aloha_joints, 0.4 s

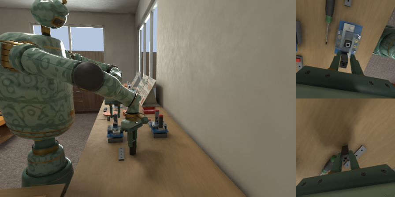R joints 85 32 -109 93 101 -78 -57, 467 -161 840, 0 0 -100, -59 -80 0, 22. L joints 81 26 -96 114 104 -102 34, 373 66 909, 0 0 -100, -100 -5 0, 30. Torso joints 354. Base. Camera 455 -958 1216, 11 97 -20, 99 -11 1
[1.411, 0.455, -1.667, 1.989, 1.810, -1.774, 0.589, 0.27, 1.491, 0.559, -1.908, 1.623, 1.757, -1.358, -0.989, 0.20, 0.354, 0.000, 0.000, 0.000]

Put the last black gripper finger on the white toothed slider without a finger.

[1.472, 0.662, -1.630, 2.183, 1.906, -1.832, 0.544, 0.32, 1.647, 0.556, -1.914, 1.765, 1.889, -1.451, -0.597, 0.09, 0.354, 0.000, 0.000, 0.000]
